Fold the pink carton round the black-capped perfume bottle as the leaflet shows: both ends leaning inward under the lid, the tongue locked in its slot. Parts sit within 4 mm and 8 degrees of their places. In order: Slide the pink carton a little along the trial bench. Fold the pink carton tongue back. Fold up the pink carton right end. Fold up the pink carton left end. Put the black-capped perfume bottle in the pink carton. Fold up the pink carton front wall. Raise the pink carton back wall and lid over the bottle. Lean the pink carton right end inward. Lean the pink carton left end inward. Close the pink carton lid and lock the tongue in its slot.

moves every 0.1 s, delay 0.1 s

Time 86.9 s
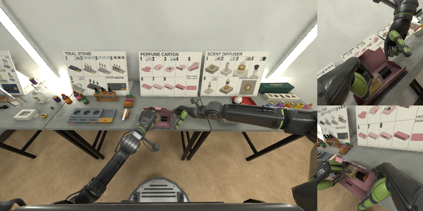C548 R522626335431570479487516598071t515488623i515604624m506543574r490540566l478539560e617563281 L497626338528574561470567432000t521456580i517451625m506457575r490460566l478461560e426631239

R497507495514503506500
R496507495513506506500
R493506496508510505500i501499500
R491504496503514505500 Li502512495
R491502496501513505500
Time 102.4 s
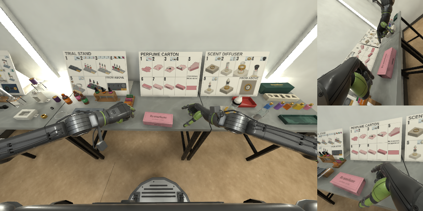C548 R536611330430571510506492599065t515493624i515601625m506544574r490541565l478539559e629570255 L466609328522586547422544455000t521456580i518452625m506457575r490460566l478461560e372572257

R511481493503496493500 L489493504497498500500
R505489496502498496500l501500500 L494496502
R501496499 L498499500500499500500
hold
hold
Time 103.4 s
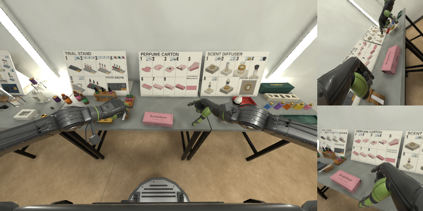C548 R542603327438578510498486599065t515493624i515601625m506544574r490540566l479539559e632563251 L461606330520587544424543451000t521456580i518452625m506457575r490460566l478461560e370568255

hold
hold
hold
hold
hold
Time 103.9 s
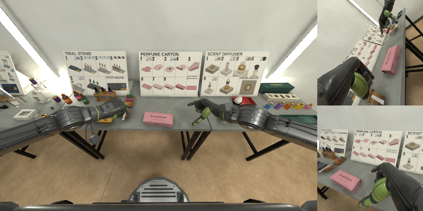C548 R542603327438578510499486599065t515493624i515601625m506544574r490540566l479539559e632563251 L461606330520587544424542451000t521456580i518452625m506457575r490460566l478461560e370568255

done
